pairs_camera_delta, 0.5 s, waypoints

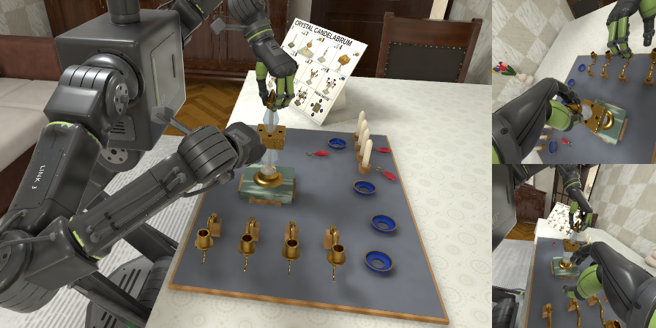R -33 -8 751, -15 43 89, 59 -68 43, 53, tips 15 13 124, 24 80 126, 6 81 125, -10 40 66, -21 39 60. L 60 -140 888, -1 84 55, -69 -40 60, 17, tips 16 -29 124, 24 -61 125, 5 -61 125, -10 -42 56, -22 -41 51. Base. Camera 616, 1 -84 -54

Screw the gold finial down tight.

R: position x=+0 y=+0 z=+0 rotation rx=+0.0 ry=-0.1 rz=+0.0 grip=+1 thumb thumb_x=+0 thumb_y=-1 thumb_z=+0 index index_x=+0 index_y=+0 index_z=+0 middle middle_x=+0 middle_y=+0 middle_z=+0 ring ring_x=+0 ring_y=+0 ring_z=-1 little little_x=+0 little_y=+0 little_z=+0 | L: position x=+1 y=+0 z=+0 rotation rx=-0.3 ry=+37.5 rz=+24.6 grip=-15 thumb thumb_x=+1 thumb_y=-20 thumb_z=-7 index index_x=-2 index_y=+11 index_z=-4 middle middle_x=+0 middle_y=+9 middle_z=-4 ring ring_x=+0 ring_y=+0 ring_z=+0 little little_x=+0 little_y=+0 little_z=+0 | base forward=+0 left=+0 turn_left=+0.0
